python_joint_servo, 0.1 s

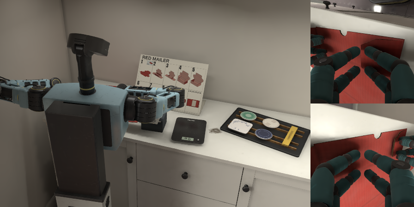R joints 75 27 -93 108 79 -50 -8, 394 84 32, 2 57 -82, 2 82 57, 5, tips 19 -10 131, 19 11 131, -19 11 131, -19 -10 131. L joints 77 78 -95 116 112 -56 -66, 396 210 29, -1 -57 -82, 2 82 -57, 5, tips 19 11 131, 19 -11 131, -19 -11 131, -19 12 132. Torso joints 729. Base. Camera -1089 -471 1056, 85 14 -51, 17 -99 1
right.servo_j([1.306, 0.479, -1.624, 1.887, 1.371, -0.878, -0.148])
right.gripper.move(0.005)
right.move_thumb(0.019, -0.010, 0.131)
right.move_index(0.019, 0.011, 0.131)
right.move_middle(-0.019, 0.011, 0.131)
right.move_ring(-0.019, -0.010, 0.131)
left.servo_j([1.336, 1.359, -1.657, 2.020, 1.950, -0.986, -1.153])
left.gripper.move(0.005)
left.move_thumb(0.019, 0.011, 0.131)
left.move_index(0.019, -0.011, 0.131)
left.move_middle(-0.019, -0.011, 0.131)
left.move_ring(-0.019, 0.012, 0.132)
torso.move(0.729)
base.move(0.000, 0.000, 0.000)

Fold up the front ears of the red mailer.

right.servo_j([1.375, 0.457, -1.591, 1.889, 1.431, -0.977, -0.124])
right.gripper.move(0.004)
left.servo_j([1.398, 1.377, -1.618, 2.062, 1.914, -1.083, -1.061])
left.move_index(0.019, -0.010, 0.131)
